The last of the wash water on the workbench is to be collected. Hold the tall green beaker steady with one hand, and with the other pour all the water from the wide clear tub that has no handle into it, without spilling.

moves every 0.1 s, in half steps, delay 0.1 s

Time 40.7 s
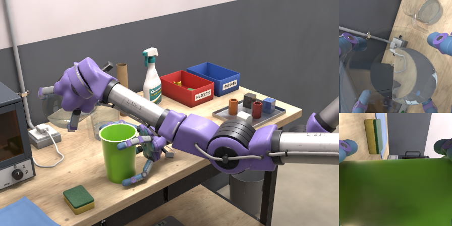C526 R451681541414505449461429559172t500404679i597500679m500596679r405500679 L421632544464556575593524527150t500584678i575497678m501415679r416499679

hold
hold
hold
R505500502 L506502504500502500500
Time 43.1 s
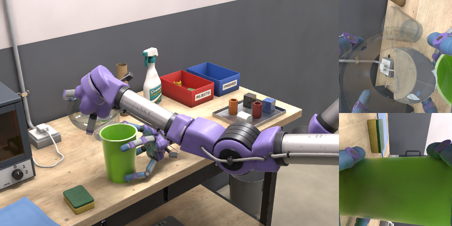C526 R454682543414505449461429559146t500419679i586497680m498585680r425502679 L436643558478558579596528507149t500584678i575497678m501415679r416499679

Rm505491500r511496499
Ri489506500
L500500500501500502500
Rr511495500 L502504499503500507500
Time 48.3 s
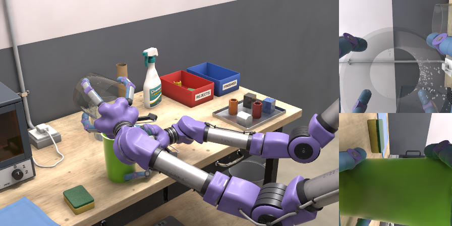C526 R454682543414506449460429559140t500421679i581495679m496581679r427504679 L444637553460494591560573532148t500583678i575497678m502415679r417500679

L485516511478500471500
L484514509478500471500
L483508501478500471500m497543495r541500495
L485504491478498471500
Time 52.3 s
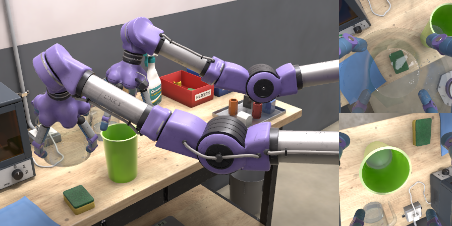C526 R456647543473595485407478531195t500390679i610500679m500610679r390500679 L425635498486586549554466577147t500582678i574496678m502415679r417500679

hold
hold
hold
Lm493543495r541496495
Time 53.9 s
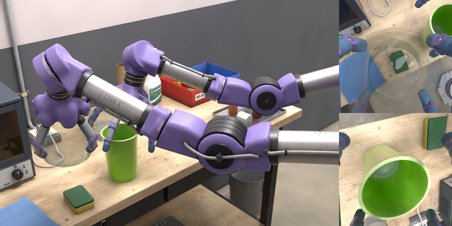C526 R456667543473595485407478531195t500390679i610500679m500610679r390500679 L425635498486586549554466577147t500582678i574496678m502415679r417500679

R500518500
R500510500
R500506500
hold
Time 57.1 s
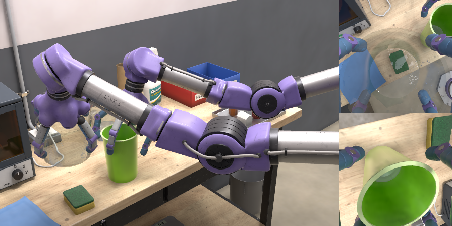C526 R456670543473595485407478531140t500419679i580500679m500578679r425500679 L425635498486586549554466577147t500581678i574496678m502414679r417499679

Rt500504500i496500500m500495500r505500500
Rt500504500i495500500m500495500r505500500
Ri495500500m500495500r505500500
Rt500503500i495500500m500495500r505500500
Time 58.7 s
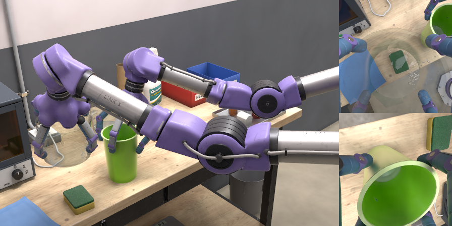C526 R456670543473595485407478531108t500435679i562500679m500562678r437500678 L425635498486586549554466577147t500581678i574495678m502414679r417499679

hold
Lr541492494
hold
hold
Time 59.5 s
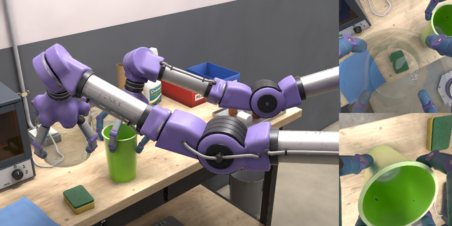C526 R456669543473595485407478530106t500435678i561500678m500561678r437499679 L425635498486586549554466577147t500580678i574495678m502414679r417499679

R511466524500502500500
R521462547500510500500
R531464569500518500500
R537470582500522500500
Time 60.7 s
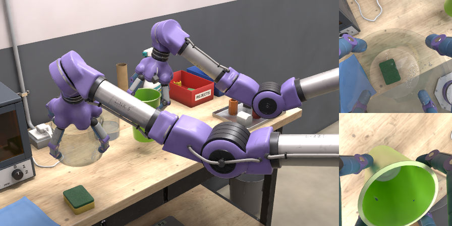C526 R476656591469595502438478576106t500435678i561499678m500561678r437499679 L433646514488586550553462576147t500580678i574495678m502414679r417499679

R535500583500538500500 L539544577509500485500
R536504585502536499500 L538542579509500485500
R538504584502536499500i469497492 L538542579508500488500
R536506585502536499500 L538540579501500497500
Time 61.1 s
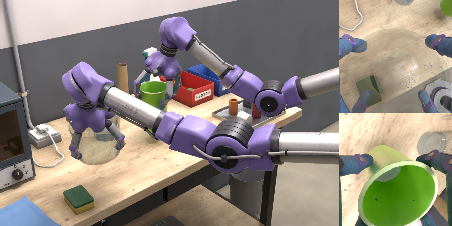C526 R484657609471595511462478590106t500435678i561499678m500561678r438499679 L441655532497583555548453574147t500580678i574495678m502414679r417498679

R537506586500534500500 L541540580497500508500
R535508587500532500500 L541542580493500514500
R534508585502532499500 L540548579490500518500
R530510585503530501500 L539550577491500515500
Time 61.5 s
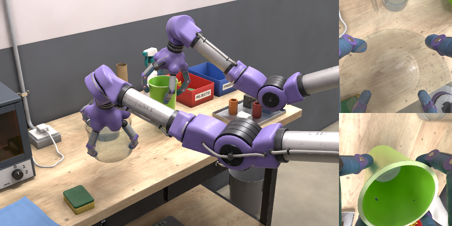C526 R491660629475595517486479597106t500435678i561499678m500561678r438499679 L449665549490585551552460576146t500580678i574495678m502414679r417498679

R528514586501526502500 L537554571494500511500
R522520582500518500500 L530556561
R515522572502510499500 L524556548
R510522555503504501500 L514548531
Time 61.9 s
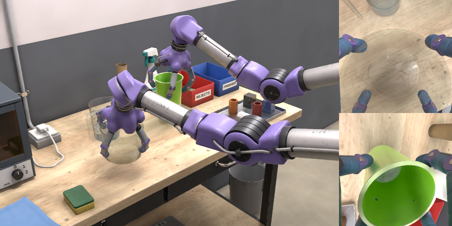C526 R496664647478595521500479598106t500435678i561499678m500561678r438499679 L456677563486586549554465577146t500580678i574495678m501414679r417498679

R506524537 L508540518
R502522519 L503530507
R501518506 L501520502
R500510500 L499512498
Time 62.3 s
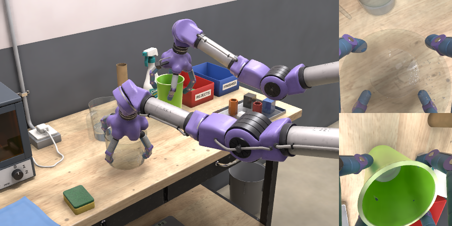C526 R497669652478595521500478598106t500435678i561499678m500560678r438499679 L457684565486586549554465577146t500580678i574495678m501414679r417498679

R499506498 L500506500t500480500m490544495r542490494
L500506500
hold
hold
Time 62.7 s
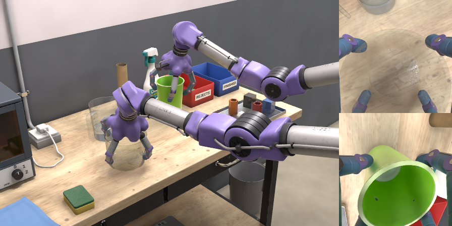C526 R496670652478595522500478598106t500435678i561499678m500561678r438499679 L457684566486586549554465577147t500580678i574495678m502414679r417498679

Ri469496491r532500491 L500500500500500500500
hold
hold
hold
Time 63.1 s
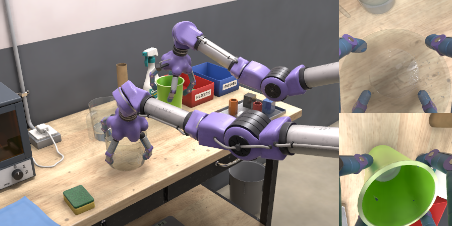C526 R496670652478595522500478598106t500435679i561499678m500560678r438499678 L457684565487586549554465577147t500580678i574495678m502414679r417498679

R500500500t500514498i481498496m500482496r520500496 Lt500488500i482502498m496527499r526496498
Rt500502500i497500500m500497500r503500500 Lt500498500i497500500m499505500r504499500
Rt500498500i502500500m500502500r498500500 Lt500502500i502500500m500498500r498500500
Rt500497500i503500500m500503500r496500500 Lt500503500i503500500m500497500r496500500
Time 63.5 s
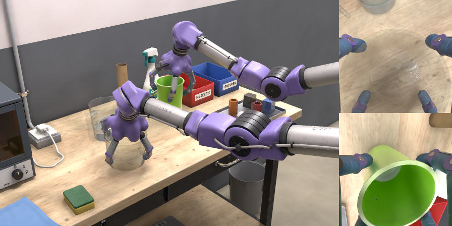C526 R496670652478595522500478598110t500433679i563499679m501562679r436499679 L457684566486586549554465577151t500582678i575494678m502412678r415498679

Rt500493500i508500500m500509500r492500500 Lt500507500i511502500m499493500r493500500
Rt500480500i522500500m499523500r478501500 Lt500519501i530504500m499480500r479501500
Rt500473499i532501499m499538498r471501499 Lt500528500i535505499m498479500r477501500
Rt500480500i524501500m499526500r478501500 Lt500517501i523503499m499486500r484501500
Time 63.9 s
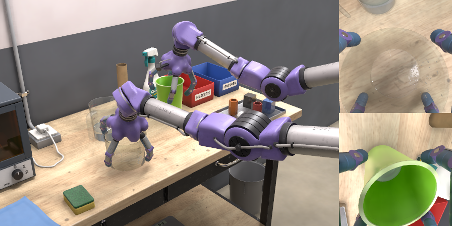C526 R496670652478595522500478598151t500414679i584499679m500585679r416500679 L457684565486586549554465577189t500602679i602498679m501393679r395499679

Rt500491500i511501500m500511500 Lt500507500i508502499m499497500
Rm500499500 Lt500503500i499501501
Rm500497500 Lt500502500
Lt500501500
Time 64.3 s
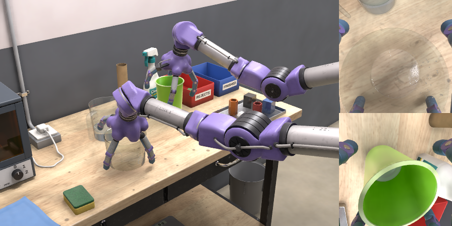C526 R496670652478595522500478597171t500405679i595500679m500595679r405500679 L457684565486586549554465577196t500611679i610500679m500390679r390500679

Lt500499500
Lt500499500
R500498500 L500498500
R500492500 L500494500
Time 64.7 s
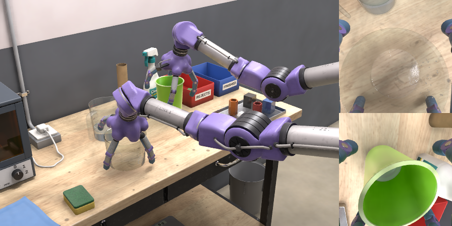C526 R496670652478595522500478598171t500405679i595500679m500595679r405500679 L457684566486586549554465577196t500610679i610500679m500390679r390500679

R500482500 L501484497
R500472500 L500466496
R505456496 L499448487501502502500
R515436489501502497500 L494428468501504502500
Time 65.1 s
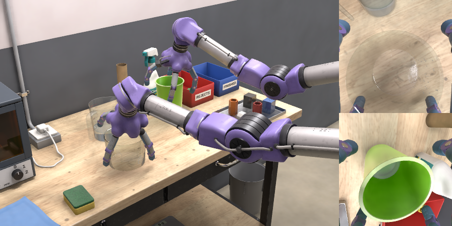C526 R497664652478595522500478597171t500405679i595500679m500595679r405500679 L457677564486586549554465576196t500610679i610500679m500390679r390500679

R525420482503502497500 L493422446501508502500
R529414478 L496420434500512504500
R531420477500500500500 L503426428499510503500
R529432481496500502500 L512424433499500498500
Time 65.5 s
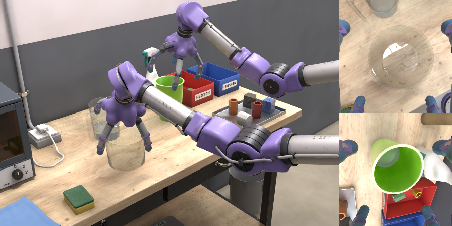C526 R503646647478595524501476597171t500405679i595500679m500595679r405500679 L457660551486585551560467573196t500610679i610500679m500390679r390500679

R521448484 L517426440498492495500
R516462491 L516436449498490495500
R508476494 L510448458498492495500
R504488498 L507462471
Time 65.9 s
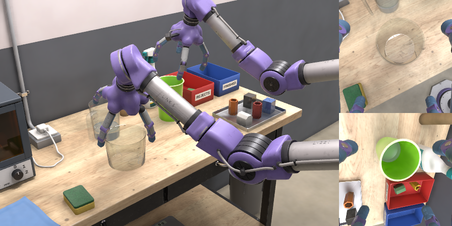C526 R506637645477595522501477597171t500405679i595500679m500595679r405500679 L460646540485586549555466576196t500610679i610500679m500390679r390500679

L503474483
hold
hold
hold
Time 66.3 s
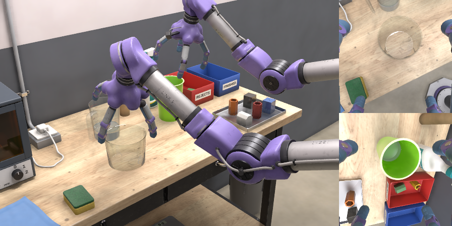C526 R507637645478595522501478597171t500405679i595500679m500595679r405500679 L461643538486586549554466577196t500610679i610500679m500390679r390500679

hold
L499500498
hold
hold
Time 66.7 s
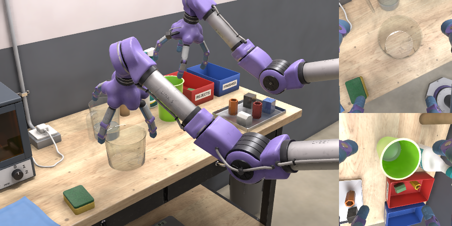C526 R507637645478595522501478597171t500405679i595500679m500595679r405500679 L461643537486586549554466577196t500610679i610500679m500390679r390500679

hold
hold
hold
hold
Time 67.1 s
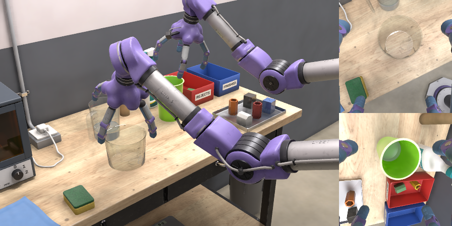C526 R507637645478595522501478597171t500405679i595500679m500595679r405500679 L461643538486586549554466577196t500610679i610500679m500390679r390500679

hold
hold
hold
hold
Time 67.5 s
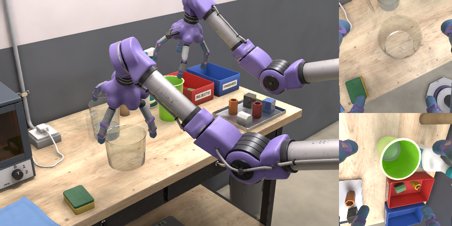C526 R507637645478595522501478597171t500405679i595500679m500595679r405500679 L461643538486586549554466577196t500610679i610500679m500390679r390500679

hold
hold
hold
hold
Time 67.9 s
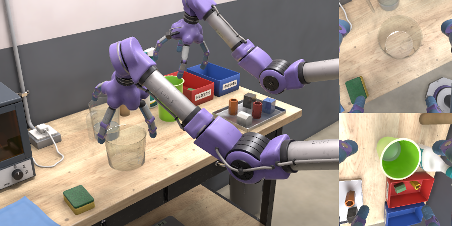C526 R507637645478595522501478597171t500405679i595500679m500595679r405500679 L461643538486586549554466577196t500610679i610500679m500390679r390500679

done
